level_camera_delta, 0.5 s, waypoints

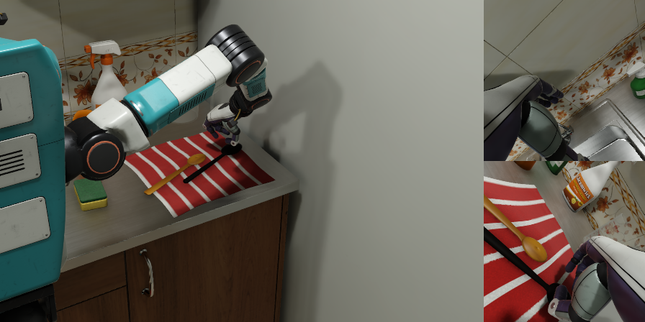R -22 1035 1690, 10 99 14, -82 0 58, 9, tips 17 28 104, 18 68 105, 6 37 87, -9 32 78, -18 32 70. L -614 777 1558, 0 100 0, 53 0 -85, 93, tips 15 10 122, 21 -103 119, 4 -105 123, -13 -106 119, -28 -102 98. Camera 1086, 2 54 84, 100 -3 0

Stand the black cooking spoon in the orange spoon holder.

R499557500500500500501t500500500i500500500m500500500r500500499l500500501 L499500500500500500500
